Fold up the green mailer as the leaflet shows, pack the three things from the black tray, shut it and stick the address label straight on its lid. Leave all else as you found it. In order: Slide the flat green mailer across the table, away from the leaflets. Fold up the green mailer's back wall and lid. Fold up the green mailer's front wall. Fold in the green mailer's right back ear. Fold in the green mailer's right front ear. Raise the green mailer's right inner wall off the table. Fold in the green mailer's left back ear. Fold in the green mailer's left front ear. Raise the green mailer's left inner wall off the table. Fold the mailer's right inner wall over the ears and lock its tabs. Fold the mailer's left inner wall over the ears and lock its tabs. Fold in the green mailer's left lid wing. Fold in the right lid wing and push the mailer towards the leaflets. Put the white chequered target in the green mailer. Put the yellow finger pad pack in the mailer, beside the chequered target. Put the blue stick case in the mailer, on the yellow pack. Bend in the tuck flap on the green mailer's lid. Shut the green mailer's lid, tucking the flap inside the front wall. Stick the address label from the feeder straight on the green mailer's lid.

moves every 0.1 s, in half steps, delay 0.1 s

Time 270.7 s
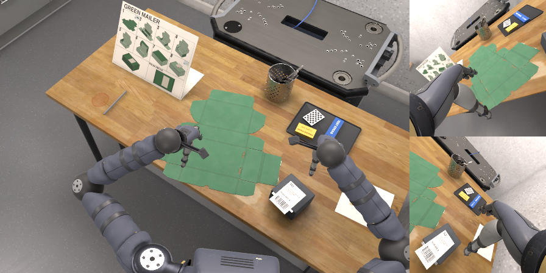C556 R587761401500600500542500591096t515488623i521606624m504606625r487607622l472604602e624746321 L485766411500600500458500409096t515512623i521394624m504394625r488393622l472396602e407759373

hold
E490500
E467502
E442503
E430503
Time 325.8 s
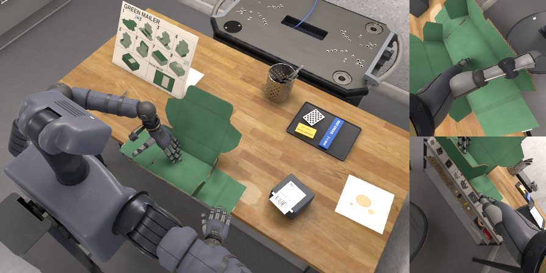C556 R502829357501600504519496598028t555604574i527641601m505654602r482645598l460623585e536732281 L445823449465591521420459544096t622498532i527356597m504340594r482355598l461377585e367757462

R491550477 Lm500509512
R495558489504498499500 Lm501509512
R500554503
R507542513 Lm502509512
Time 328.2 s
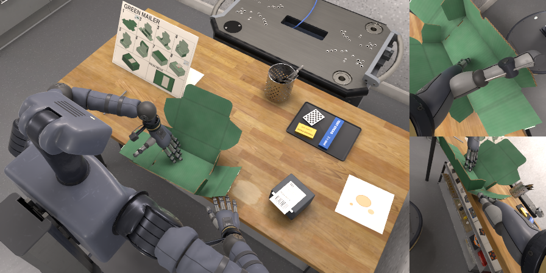C556 R511821366498599514486486598027t555604574i527641600m505650605r482645597l460623585e536725279 L445823449464591521420459543096t623496533i527356597m503340594r482355598l461377585e367757462

R506482515498486501500m499505493 Lm510510512
R505486514500486500500m500503496 Lm510509511
R503488515500486500500m501503496 Lm508507509
R503490515500486500500m501504495 Lm507506508
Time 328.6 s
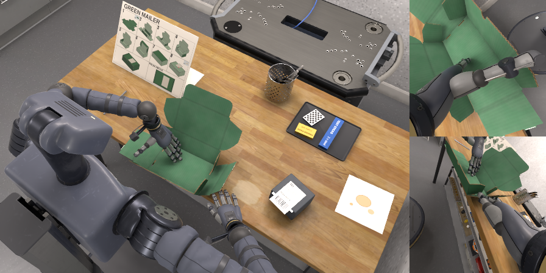C556 R513818369497599513476487596030t555604574i527641600m503656598r482645597l460623585e537723280 L446823449465591521419459542096t623496533i527356597m506341595r482355598l461377585e367757462

R503490515500486500500m501502497 Lm506505507
R503490515500488500500i499503496m502502498 Lm504506508
R502490513500488500500m502501499 Lm503508511
R502488516500484500500m502500500 Li500499498m502509512
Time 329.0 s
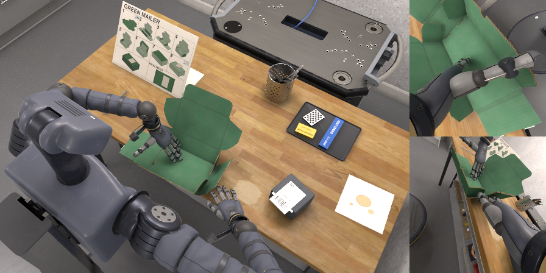C556 R513816372496599513467487593030t555604574i527641600m504657597r482645597l460623585e538723282 L445823450464591521419458542096t623497533i527356597m505339591r482355597l461377585e367757462

R502484530501472502500m501499501 Li500497496m502509512
R504480546501458502500m501500501e522516544 Li500498496m502509512r500500499
R509480557500448500500m501498503e528520563 Li500501501r500499498
R514484564500446500500 Lm504509512r501499498
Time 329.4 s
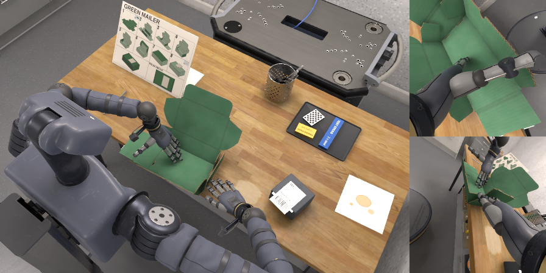C556 R514812379493599512445486582030t555604574i526641600m504656600r482645597l460623585e541726287 L445823449464591521420458542096t623497533i527354593m503339591r482355597l461377585e367757462

R513492562498450501500m501500500 Li500502503m506509512r501500500
R513496559500456500500m500500501 Lm507509512r500501501
R495498551500470500500m499500500 Lm508509512r500501502
R472500540
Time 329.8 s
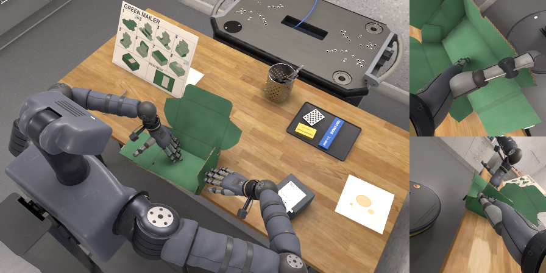C556 R516810392489599508420486558029t555604574i526641600m506653602r482645597l460623585e546732304 L445823449464591521420458542096t623497533i527356596m504339591r483355596l461377585e367757462

R472502523m499500500 Li500501501m508510512
R486500508500500500500m498501498 Li500501501r499501501
R497500502 Li500502502
Rm499502497 Lm507510512
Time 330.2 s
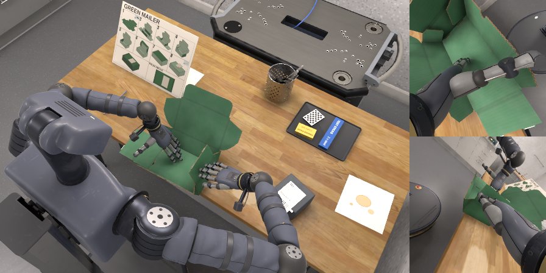C556 R512810396488599508418486555028t555604574i526641600m504652604r482645597l460623585e547734310 L445823449464591521419458542096t623497533i527357597m505339591r483355597l461377585e367757462

R501502502 Lr499501501
R526500491499500498500m499502498 Li499500501m506509512
R562500477496500495500m499502498 Lm506508511
R581496466494502492500 Lm505508511r499500501
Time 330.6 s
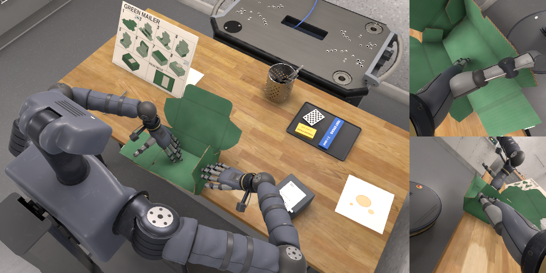C556 R516810394489599507418487555029t555604574i526641600m504654601r482645597l460623585e547734309 L445823449464591521420458542096t623497533i527357597m505339591r482355597l461377585e367757462

R581490461492506489500e498474470 Li499499498m505510512
R569478462489508485500e498468470 Li500496495
R554464466486508483500m501500501 Lr500498497
R534448478483508480500 Li501496495m505508511r501496495
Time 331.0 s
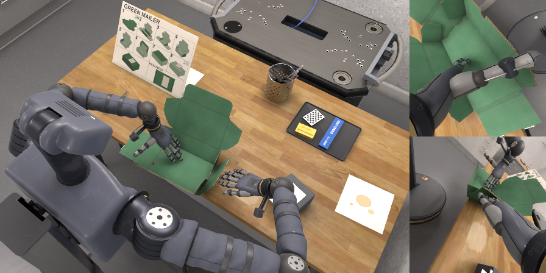C556 R532806386498600501420498559029t555604574i526641600m503654601r482645597l460623585e546729303 L445823449464591521420458542096t623497533i526355596m504339591r482355598l461377585e367757462

R514438492484508477500m501499501 Li501497496m505507510
R488438514484506477500m500501499 Li501500500m504506509r501496495
R465444533482502478500m500500499 Li500501502m504508511r500496495
R445460547482500481500m500499500 Lm505509512r500500499
